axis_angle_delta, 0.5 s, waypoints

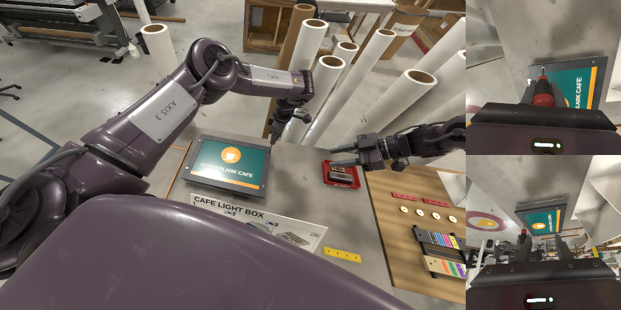R 516 -186 1173, -6 71 -71, -100 -8 1, 47. L 602 25 1084, 0 1 -100, -100 6 0, 29. Base. Head 23 57. Camera 121 25 1631, 50 21 -84, 39 -92 0

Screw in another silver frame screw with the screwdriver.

right position: 0.1 0.0 0.2; rotation: -0.15 -0.99 0.01 0.1
left position: 0.0 0.1 -0.1; rotation: 0.00 0.01 -1.00 28.9; gripper: 0.0
base: 0.0 0.0 0.0
